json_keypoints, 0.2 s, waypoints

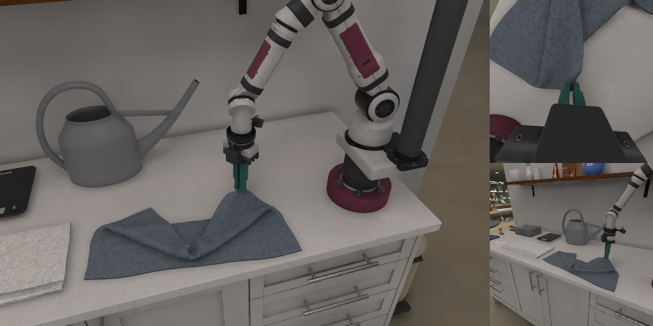R 330 -40 985, 2 -3 -100, 61 -79 4, 6. Camera 526 699 1628, -22 -77 -60, -96 28 -1
{"arm": {"points": [327.2, -36.4, 1105.1, 322.3, -29.6, 984.7, 338.0, -50.2, 985.7]}}

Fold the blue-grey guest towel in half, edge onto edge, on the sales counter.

{"arm": {"points": [308.4, 1.6, 1139.8, 305.8, 5.6, 1019.1, 319.5, -18.1, 1021.2]}}
